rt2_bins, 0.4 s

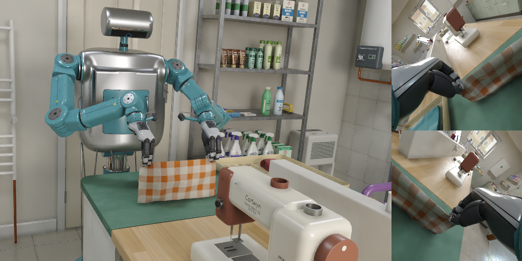R 573 -52 1004, 14 0 -99, 99 2 14, 0, tips 15 38 125, 22 51 126, 4 50 125. L 569 194 1004, 14 1 -99, -99 -3 -15, 0, tips 16 -42 122, 20 -56 125, 5 -54 124. Base. Camera 1838 -492 1417, -88 43 -21, 42 90 7

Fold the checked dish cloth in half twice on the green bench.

0 107 128 119 129 115 128 255 128 128 128 128 128 128 128 128 128 106 127 116 128 117 128 254 128 128 128 128 128 128 128 128 128 128 128 128
